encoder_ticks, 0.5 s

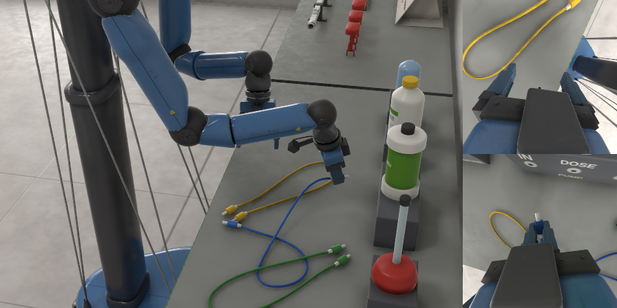R joints -15 16 84 10 -86 -4, 562 -49 890, 20 23 -95, 35 -93 -15, 16. L joints -26 -12 121 13 -99 -54, 332 36 911, 3 -27 -96, -99 -12 0, 94. Torso joints 759. Base. Camera 663 -1459 1909, -22 80 -56, 97 24 -3
1880,2227,3007,2160,1074,2002,16,1751,1908,3420,2199,918,1438,94,759,0,0,2048

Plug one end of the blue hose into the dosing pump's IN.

1812,2302,2867,2091,1177,2281,0,1751,1909,3419,2199,918,1439,94,759,0,0,2048
